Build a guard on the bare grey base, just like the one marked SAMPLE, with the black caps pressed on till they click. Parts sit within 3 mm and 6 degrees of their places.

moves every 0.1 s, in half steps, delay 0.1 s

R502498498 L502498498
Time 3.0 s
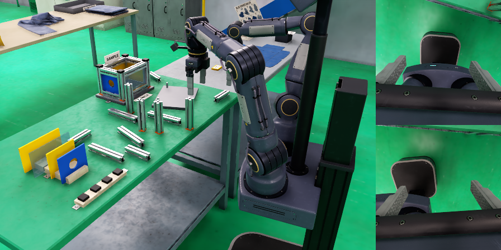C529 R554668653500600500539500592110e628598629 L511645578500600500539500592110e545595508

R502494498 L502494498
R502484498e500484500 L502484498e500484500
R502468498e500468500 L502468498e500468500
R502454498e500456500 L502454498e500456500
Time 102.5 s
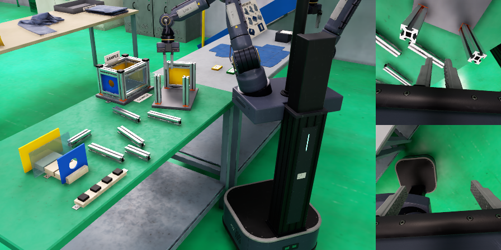C529 R668639771500600500595500530110e698569700 L481670698501597474600501506020e547578712

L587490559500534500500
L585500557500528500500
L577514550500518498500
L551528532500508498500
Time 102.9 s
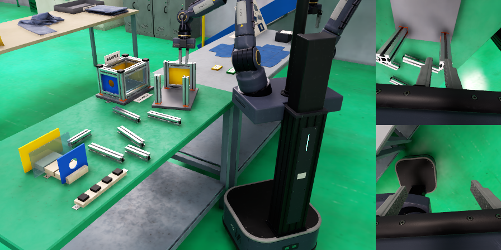C529 R668639771500600500595500530110e698569700 L498669710495597474599501485020e565573709

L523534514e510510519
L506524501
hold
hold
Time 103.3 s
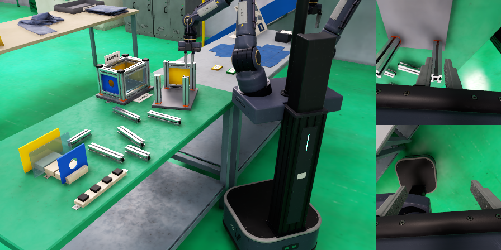C529 R668639772500600500595500530110e698569700 L503675713495597474598500483020e569575712

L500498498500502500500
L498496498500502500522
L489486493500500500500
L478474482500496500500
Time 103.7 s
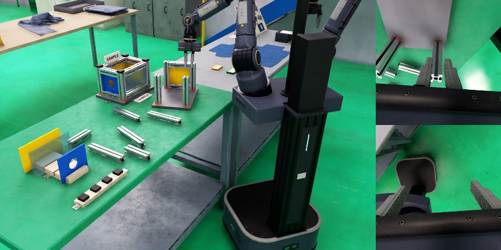C529 R668639772500600500595500530110e698569700 L503674713495597474598500482020e569574712

L455480466500488500500
L432494452500480500500
L417510441500472500500e419520517
L414518439500468500500e413528520
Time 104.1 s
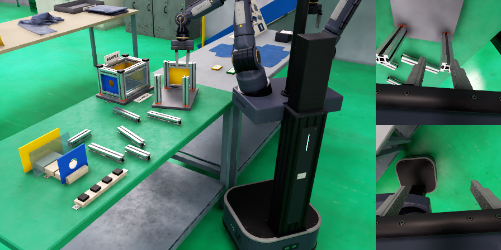C529 R668639772500600500595500530110e698569700 L493671706498597474600500492042e562574711

L414520439500464502500e409536518
L412520437500464502500e405540514
L414522439502464502500e404546508
L414524439502464500500e402552503
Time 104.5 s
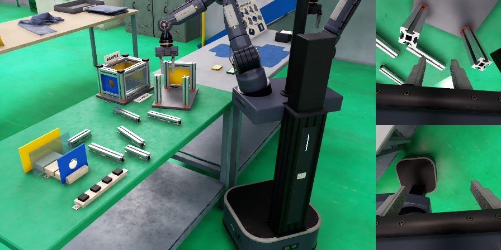C529 R668639771500600500595500530110e698569700 L472676692505597474598500520042e538584715

L417524441500464500500e403558496
L415526441500464502500e405562488
L417530441500464502500e406570482
L421534443500466502500
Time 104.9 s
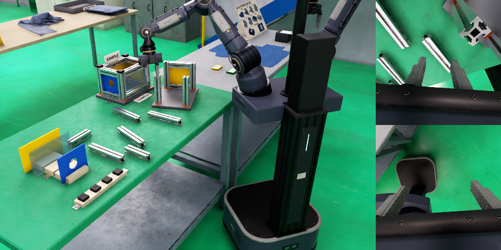C529 R668639771500600500595500530110e698569700 L457681682511597476591500542042e523593713

L421542445500466502500
L423550446500464502500
L429560450500464500500
L438570457500466502500
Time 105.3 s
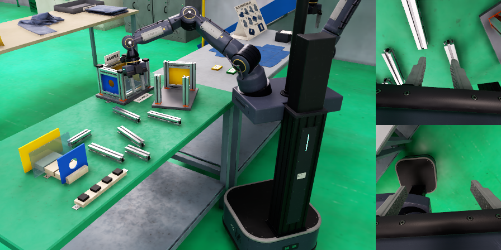C529 R668639771500600500595500530110e698569700 L439692670518596480576500566042e501614703

L453580468500472502500
L468580477502480502500e461580465
L483564487502490502500
L494546495500496502500
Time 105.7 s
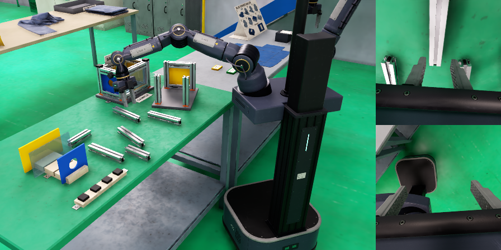C529 R667639771500600500595500530110e698569700 L431707664521596483565499576042e493628696

L500524500
hold
L502498500
hold
L502500500
L502510498
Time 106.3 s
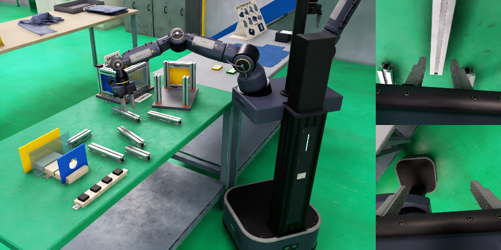C529 R668639771500600500595500530110e698569700 L431711664520597483564500577042e491632695

L502524498500502500500
L502534498
L500536498
L502530498
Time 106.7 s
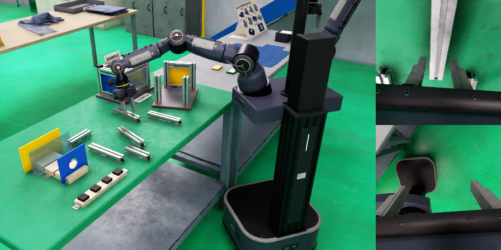C529 R668639771500600500595500530110e698569700 L431716664520597483565500576042e491635695

L502522498
L502510498
hold
hold
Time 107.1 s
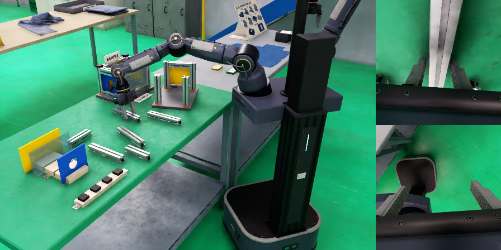C529 R668639771500600500595500530110e698569700 L431721664520597483565500576042e490638694

L502498500500500500478
hold
hold
hold
hold
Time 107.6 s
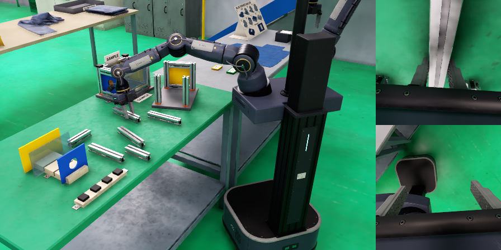C529 R668639771500600500595500530110e698569700 L430721664520596483565500576030e490639694

hold
L504488498
L504470498
L504448500
L506430501502504502500
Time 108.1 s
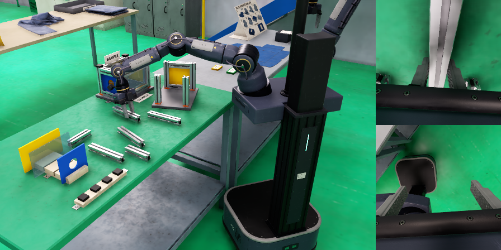C529 R667639771500600500595500530110e698569700 L431719664520596483565500576030e490637694

L506428503502506502500
L508442503500506500500e511470513
L508464503e509484511
L504482502500502500500
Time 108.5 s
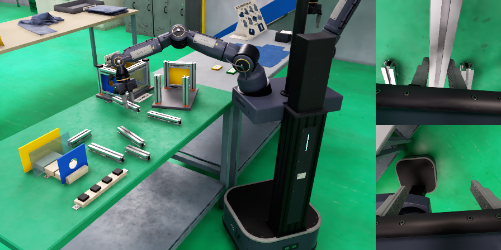C529 R668639771500600500595500530110e698569700 L432706665519597483568500574030e493628697

L502492498500502500500
hold
hold
hold
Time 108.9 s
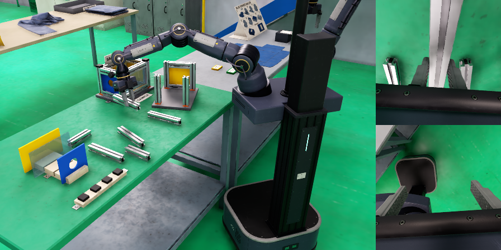C529 R667639771500600500595500530110e698569700 L432705665519597482568500573030e493627697

L508476503500506500500
L515452509500514500500
L527422516500522502500
L540408523500528500500
L555408533500532500500e564412545
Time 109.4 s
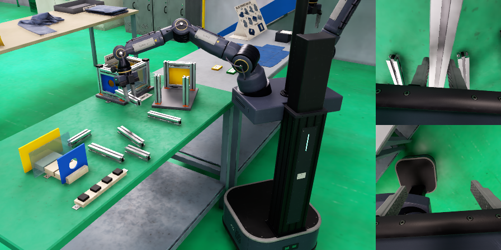C529 R667639771500600500595500530110e698569700 L434696667517597481575500567030e497619700

L568416542500534500500
L579428549500536500500
L585438555500536498500
L591452558500536498500e601422527
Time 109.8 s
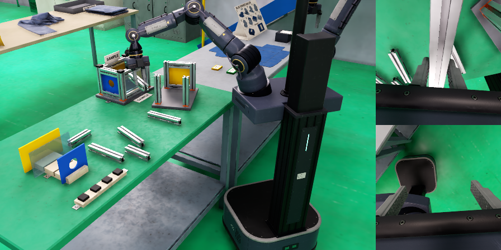C529 R668639772500600500595500530110e698569700 L447680675511597477588501547030e512600709

L594466560500534500500
L598474564500534500500
L598480566500534500500e605446503
L596482564498536498500e602456501
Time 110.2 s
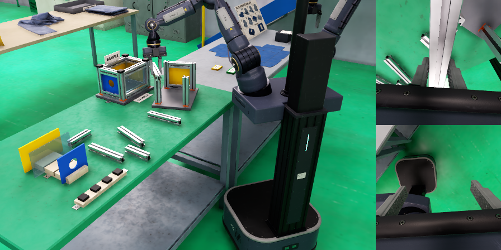C529 R668639771500600500595500530110e698569700 L466672688505597475597501524030e534584712

L598484564498536498500e602460495
L596484562500534500500e597466488
L598488566500534500500e597472486
L594498562500528500500e586482491
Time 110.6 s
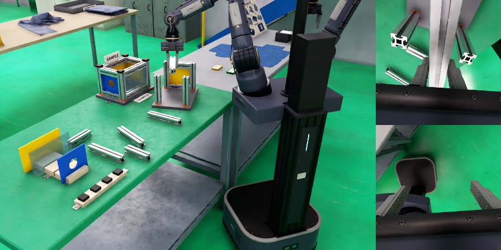C529 R668639771500600500595500530110e698569700 L488669703498597474600501495030e560574710

L583510555500520498500e568494498
L555526537502512498500e537502507
L528534518
L508524503
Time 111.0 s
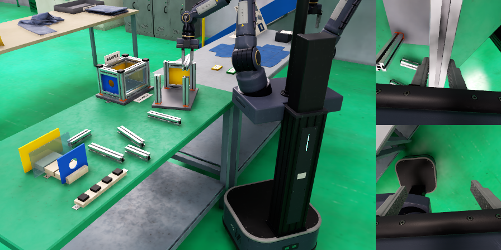C529 R668639772500600500595500530110e698569700 L502671713495596474598500482030e569574710

L502508500500500500500
hold
hold
L500498498
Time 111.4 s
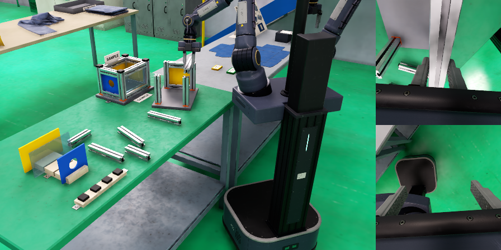C529 R668639771500600500595500530110e698569700 L503674713495596474598500482030e569575712

hold
L500500496
L498500496
hold
hold
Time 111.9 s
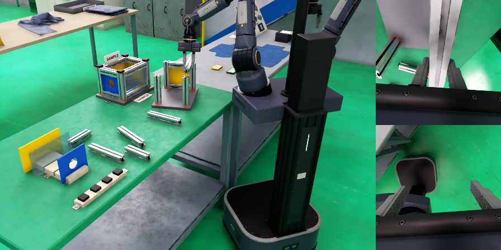C529 R668639771500600500595500530110e698569700 L503675713495596474598500482030e569575712

hold
L502502500506500499500
L502508502510500499500
L502512500
L502514498
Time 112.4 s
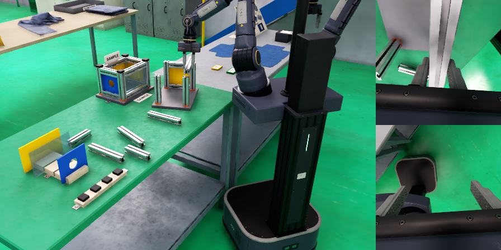C529 R668639772500600500595500530110e698569700 L503676714495597477598500482030e568574710

L500510496502500500500
L499506494
L499508494
L500512496500500500500
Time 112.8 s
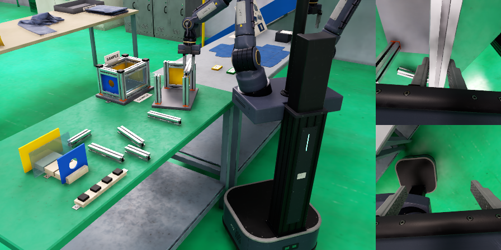C529 R668639772500600500595500530110e698569700 L503678713496598479598500482030e566574710

L500514500494500501500
L502516500492500501500
L502526500494500501500
L502538498
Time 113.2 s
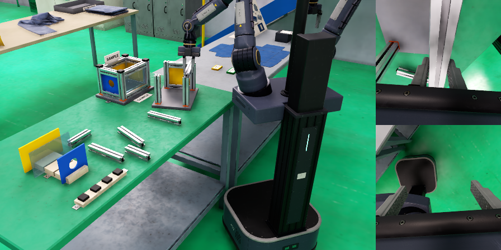C529 R668639772500600500595500530110e698569700 L503682713495597475598500482030e565577715

L500558498e479528536
L500572498e472536543
L500582498e462540543
L500580500e459540538
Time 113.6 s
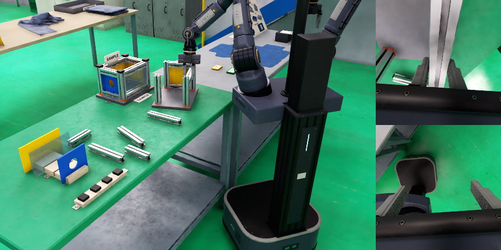C529 R668639772500600500595500530110e698569700 L503695713496597474598500482030e559584723

L500580498e457544536
L500576498e459544532
L500560500e466536525
L500544500e475528518
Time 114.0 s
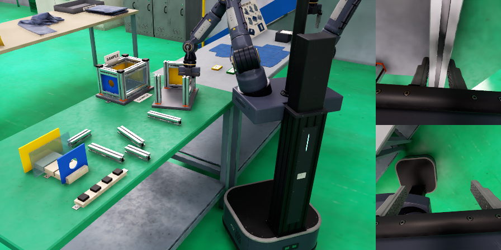C529 R668639772500600500595500530110e698569700 L503710713496597474598500482030e553591729

L500528500e483518512
L502520498e489514507
L500510498e494508503
Le498504500
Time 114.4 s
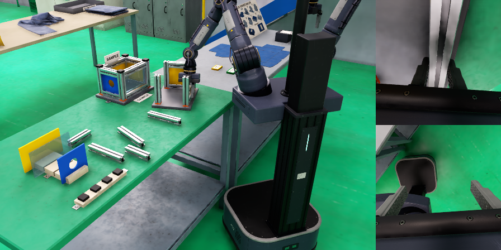C529 R668639771500600500595500530110e698569700 L503717713495597475598500482030e548595732

hold
hold
L500504498500500500515
hold
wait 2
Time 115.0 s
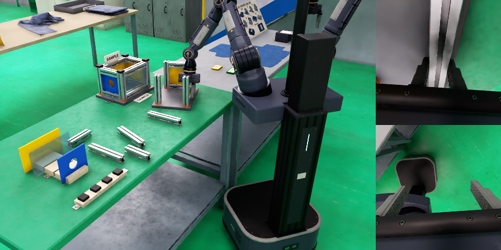C529 R668639772500600500595500530110e698569700 L503717713495597475598500482030e548596732

hold
hold
hold
L502498498
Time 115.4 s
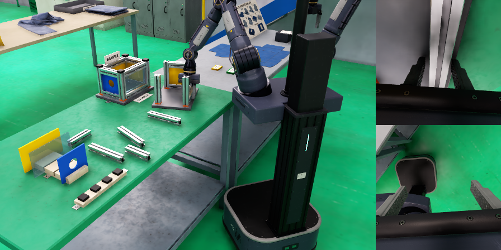C529 R668639771500600500595500530110e698569700 L503718713495597475598500482045e548596732

hold
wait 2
L500478498
L500454498
L502434498
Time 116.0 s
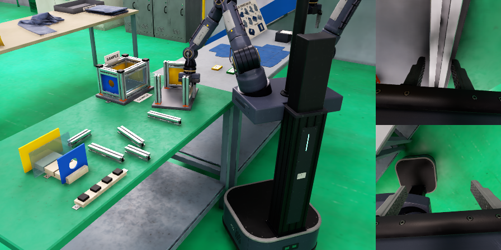C529 R668639772500600500595500530110e698569700 L503715713495597475598500482045e549595732

L502426498
L500422498
L500422498
L500424498e540466470
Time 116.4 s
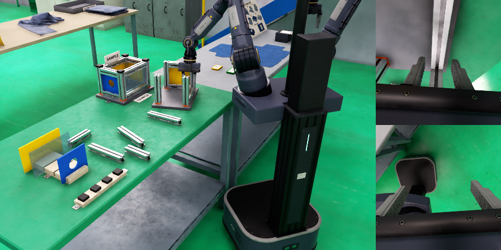C529 R668639771500600500595500530110e698569700 L503700713495597475598500482045e556586725

L500424498
L500424500
L500424496498500500507
L495422486
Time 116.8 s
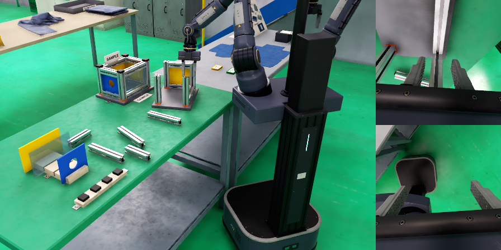C529 R668639771500600500595500530110e698569700 L503683713495597475598500482045e565577715

L489426471500498500500e521476460
L477450438500492500500
L466478409500484500500
L460504391500478500500
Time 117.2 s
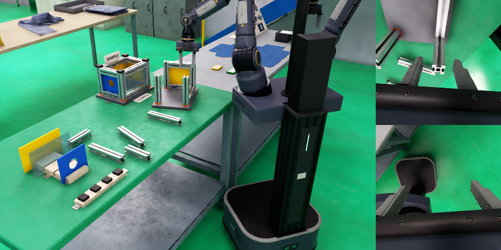C529 R668639772500600500595500530110e698569700 L500672705496597475599500486052e567573708

L460518391500474500500
L460526391500472500500e430504484
L460530391502470500500e422508485
L460532391502470502500
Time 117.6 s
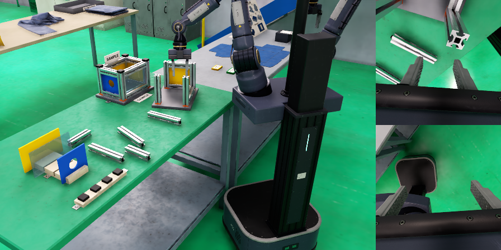C529 R668639772500600500595500530110e698569700 L491677680502597475600499507052e551572702

L463532395500472502500
L463532393500472500500
L461530393500472500500
L461530393502472502500e415536473
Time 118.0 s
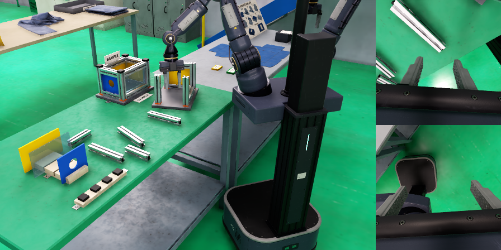C529 R668639771500600500595500530110e698569700 L484683661507597477597499525052e538575698

L463532395502472502500
L463532393500472502500
L463530395500472502500
L465530395500472502500
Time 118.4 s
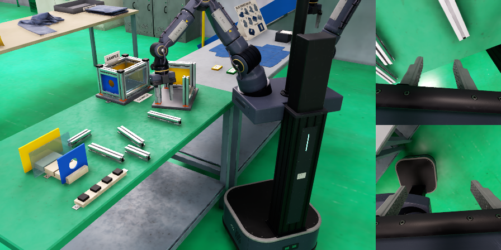C529 R668639771500600500595500530110e698569700 L475690640511597479590499544052e519584692

L465530393500472502500e422568455
L463532393500470502500
L463532395502472502500
L463532393502470502500
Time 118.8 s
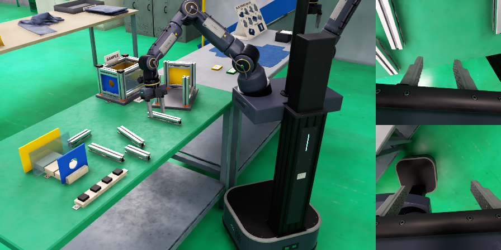C529 R668639771500600500595500530110e698569700 L468697618514597482579500561052e503597682

L463530393500472502500
L463530395500472502500
L463530397500472504500
L463532401500478504500
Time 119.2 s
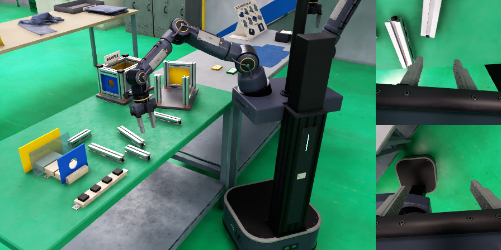C529 R668639771500600500595500530110e698569700 L460703597517598487565499576052e493614665

L466532409500484502500
L476532432500490502500
L486530457
L492518483
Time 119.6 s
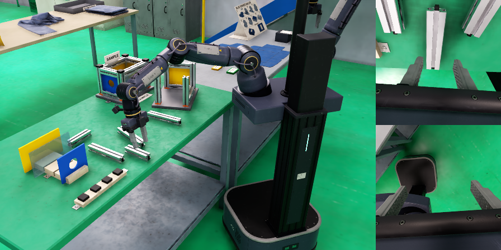C529 R668639771500600500595500530110e698569700 L453710580517598489557499582052e491630646

L498504496
hold
hold
hold
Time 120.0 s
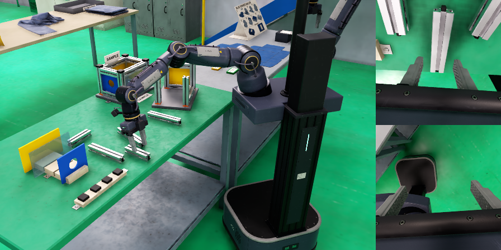C529 R668639771500600500595500530110e698569700 L453712579517598489557500582052e491633643

hold
hold
L502496502
Le497506506
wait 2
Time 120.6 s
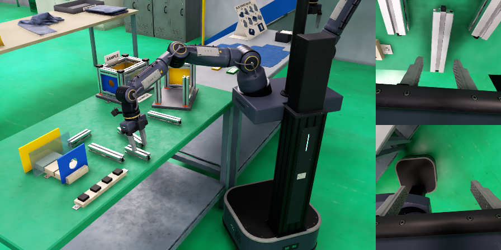C529 R668639771500600500595500530110e698569700 L453712579517598489557500582052e490634644

hold
L504510500498500500500
L504524500
L504534500500500498500
L504534500
